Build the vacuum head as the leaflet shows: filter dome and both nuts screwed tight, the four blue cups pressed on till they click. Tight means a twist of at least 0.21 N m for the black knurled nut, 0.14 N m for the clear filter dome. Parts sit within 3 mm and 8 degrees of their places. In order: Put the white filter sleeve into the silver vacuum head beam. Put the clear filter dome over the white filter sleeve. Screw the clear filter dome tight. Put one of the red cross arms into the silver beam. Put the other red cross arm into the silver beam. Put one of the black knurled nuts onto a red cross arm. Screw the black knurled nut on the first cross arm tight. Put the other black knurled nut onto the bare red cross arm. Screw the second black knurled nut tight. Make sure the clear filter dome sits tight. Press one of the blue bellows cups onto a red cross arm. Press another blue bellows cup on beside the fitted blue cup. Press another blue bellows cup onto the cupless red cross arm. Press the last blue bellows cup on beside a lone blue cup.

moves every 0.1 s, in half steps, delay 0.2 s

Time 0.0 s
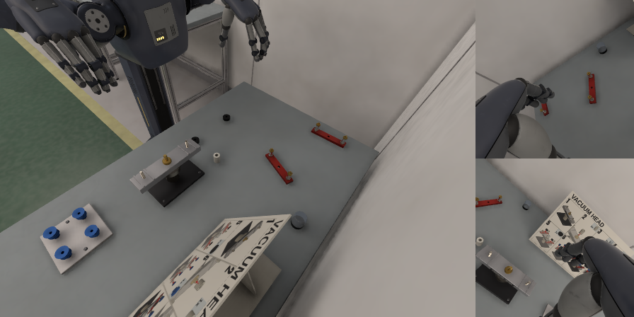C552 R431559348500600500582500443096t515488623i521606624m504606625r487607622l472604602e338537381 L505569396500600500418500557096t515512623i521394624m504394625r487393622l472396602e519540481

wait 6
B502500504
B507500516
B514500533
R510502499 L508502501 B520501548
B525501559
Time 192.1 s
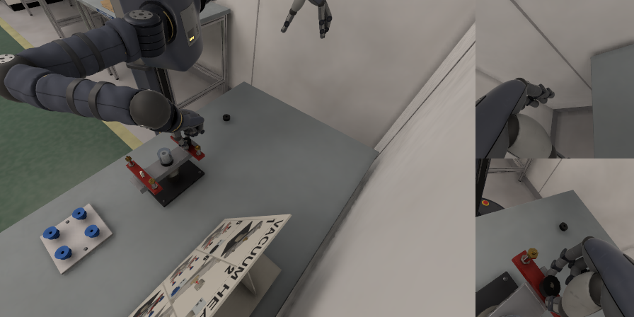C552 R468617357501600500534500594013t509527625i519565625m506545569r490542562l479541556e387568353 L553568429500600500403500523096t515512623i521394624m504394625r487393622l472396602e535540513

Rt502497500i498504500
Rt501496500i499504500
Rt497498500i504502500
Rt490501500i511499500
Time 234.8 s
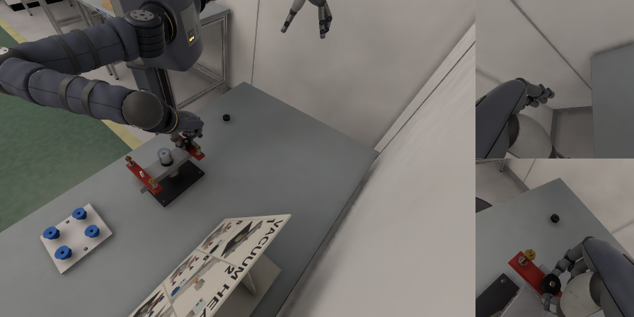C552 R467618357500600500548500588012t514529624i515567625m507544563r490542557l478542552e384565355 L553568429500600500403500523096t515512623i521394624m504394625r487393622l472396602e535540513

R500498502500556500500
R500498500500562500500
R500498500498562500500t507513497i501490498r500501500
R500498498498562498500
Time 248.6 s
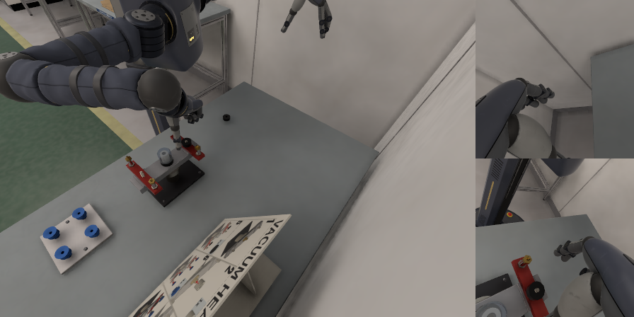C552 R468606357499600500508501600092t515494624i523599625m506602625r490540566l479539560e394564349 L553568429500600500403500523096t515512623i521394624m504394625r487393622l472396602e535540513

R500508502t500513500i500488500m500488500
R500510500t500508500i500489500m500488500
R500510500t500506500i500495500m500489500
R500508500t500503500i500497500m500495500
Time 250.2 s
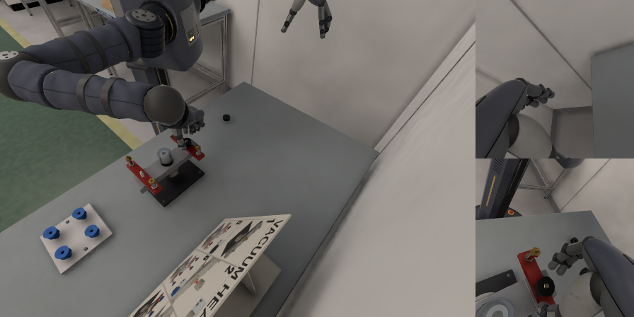C552 R468614357499600500508501600046t515516624i523578625m506578625r490540566l478539560e394564349 L553568429500600500403500523096t515512623i521394624m504394625r487393622l472396602e535540513

R500508500
R500508500
R500508500
hold
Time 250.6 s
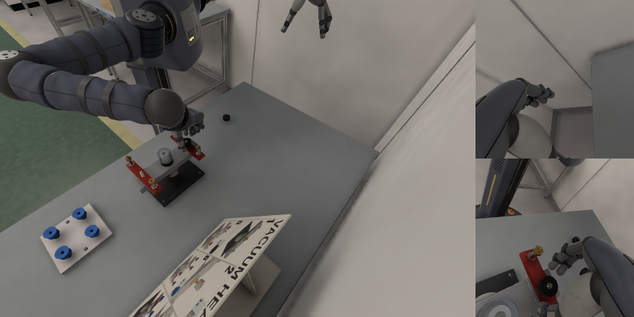C552 R467616357499600500508500600046t515516624i523578625m506578625r490540566l478539559e394564349 L553568429500600500403500523096t515512623i521394624m504394625r487393622l472396602e535540513

R500502500
hold
R500502500
R500502500
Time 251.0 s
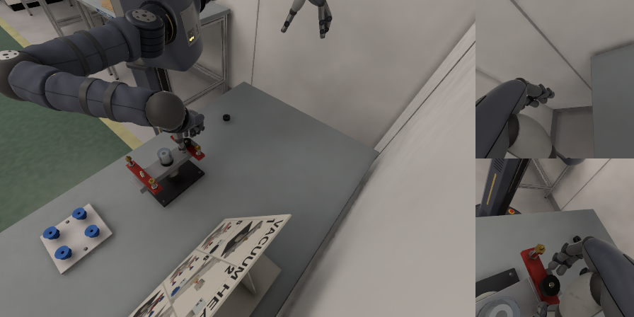C552 R467617357499600500508500600046t515516624i523578625m506578625r490540566l478539559e394564349 L553568429500600500403500523096t515512623i521394624m504394625r487393622l472396602e535540513

R500502500
hold
hold
R500500502t500502500i500497500m500497500
Rt500505500i500495500m500495500
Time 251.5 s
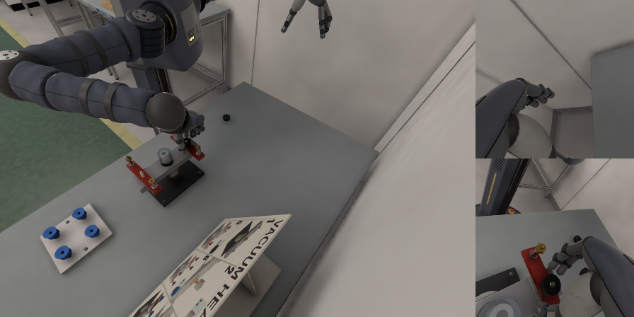C552 R467618357499600500508500600046t515516624i523578625m506578625r490540566l478539559e394564349 L553568429500600500403500523096t515512623i521394624m504394625r487393622l472396602e535540513

R500500502i500495500m500495500
Rt500504500i500495500m500495500
Rt500504500i500495500m500495500
Ri500495500m500495500
Rt500504500i500495500m500495500
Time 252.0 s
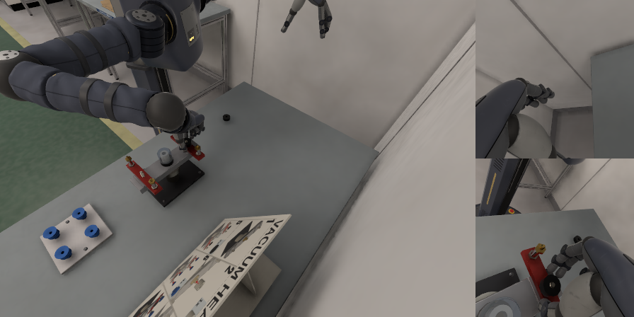C552 R468618357499600500508501600035t515521624i523572625m506571625r490540566l478539559e394564349 L553568429500600500403500523096t515512623i521394624m504394625r487393622l472396602e535540513

Rt500504500i500495500m500495500
Rt500504500i500495500m500495500
Rt500499500i500495500m500495500
Rt500501500i500499500m500499500
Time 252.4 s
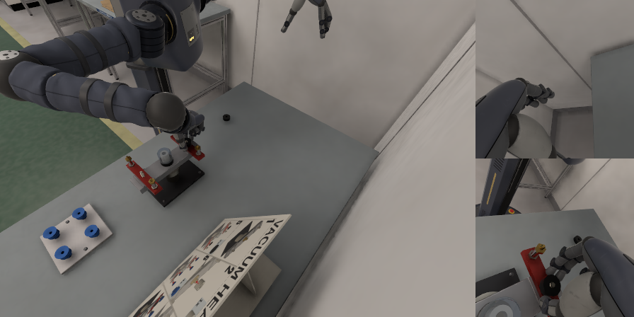C552 R468618357499600500508501600026t515525624i523566626m506565626r490540566l478539559e394564349 L553568429500600500403500523096t515512623i521394624m504394625r487393622l472396602e535540513

Rt501513497i499494498m500495497r500500498l501500499
Rt502525492i498489496m500490495r500500497l501500497
Rt503532488i498485494m499486493
Rt503527491i498486496m499488495r500500497
R500498502500502500500t503520494i499489496m500491496r500500497l501501498
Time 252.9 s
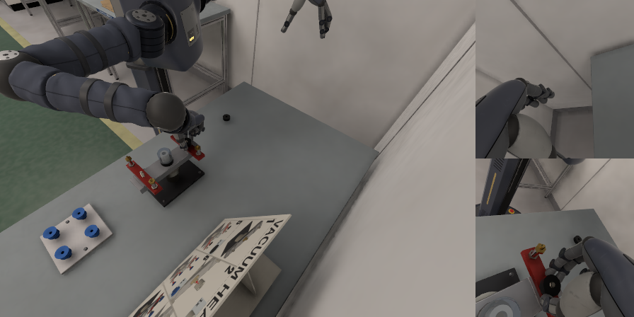C552 R468618357499600500508500600021t514528624i523564625m506563625r490540564l479539557e394564349 L553568429500600500403500523096t515512623i521394624m504394625r487393622l472396602e535540513

R500498502500506500500l501501498
R500498502500508500500t504523492i498488496m500490496r500500497l500501498
R500498502500506500500t504521494i498490497m499491497r500500497l500500498
R500498502500506500500t505522493i498489497m499490496l500500498
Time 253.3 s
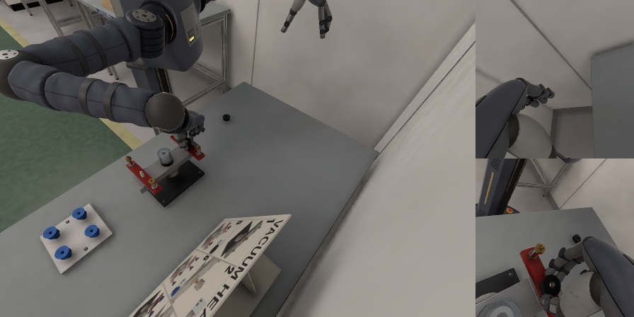C552 R468618357499600500512500599021t514527624i524563625m507563625r490540561l479540555e393563349 L553568429500600500403500523096t515512623i521394624m504394625r487393622l472396602e535540513

R500498502500508500500t505525491i498487496m499488495r500501497l500501498
R500498502500508500500t506528490i498486495m500487494l500501498
R500498502500508498500t506529489i497485495m500486494
R500498502500508498500t507529489r500501499l500501499
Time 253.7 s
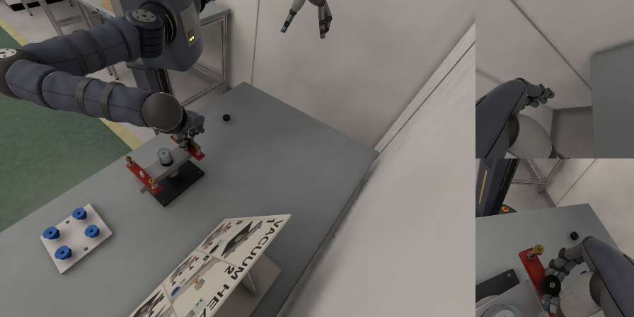C552 R467618357499600500517500599021t513528624i524563625m506563625r490541557l479541552e392563350 L553568429500600500403500523096t515512623i521394624m504394625r487393622l472396602e535540513

R498498500500506500500t508529489
R500498500500504500500
R500498502500504500500t509529489r499501499
R500498502500504500500
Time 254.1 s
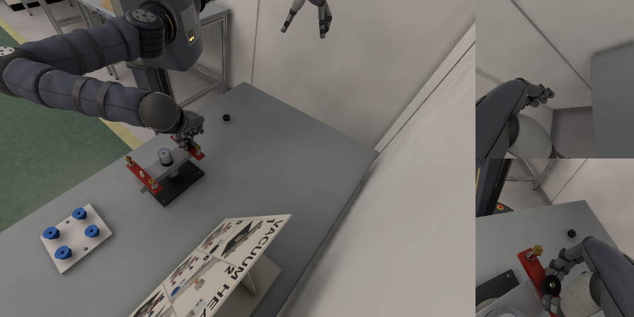C552 R467618357500600500521500598021t512528624i523563625m507563625r490542557l478542551e391563351 L553568429500600500403500523096t515512623i521394624m504394625r487393622l472396602e535540513

R500498502500504500500
hold
R500496502500504500500
Rt510530488r500501500
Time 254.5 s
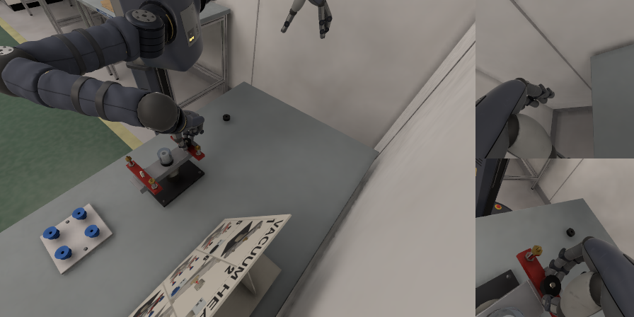C552 R467618357500600500522500597021t512527624i523563625m507563625r490542556l478542551e391563351 L553568429500600500403500523096t515512623i521394624m504394625r487393622l472396602e535540513

hold
R500498502498504500500
hold
R500498500500504500500
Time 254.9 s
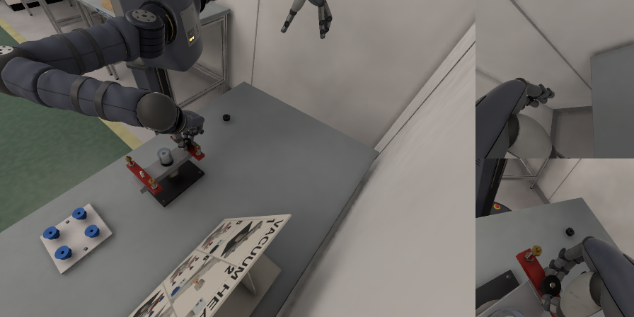C552 R467618357500600500524500597021t514527624i523563625m507564625r490543556l478542551e390562351 L553568428500600500403500523096t515512623i521394624m504394625r487393622l472396602e535540513

hold
R502498500500506500500
R502498500500508500500
R502498500500508500500t509530489m498485493
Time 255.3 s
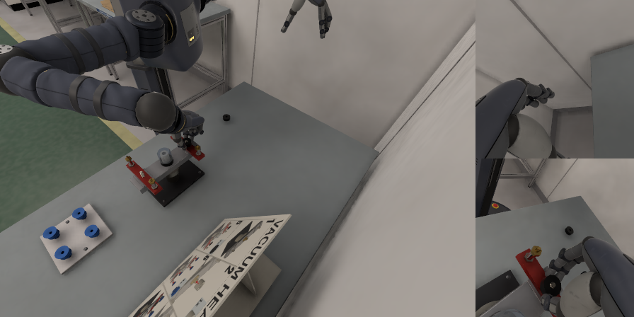C552 R467618357499600500527500596021t514528624i523563625m507564625r490543556l478542551e390562352 L553568429500600500403500523096t515512623i521394624m504394625r487393622l472396602e535540513

R502498500498508500500
hold
R502498500500504500500
R504498500500504500500
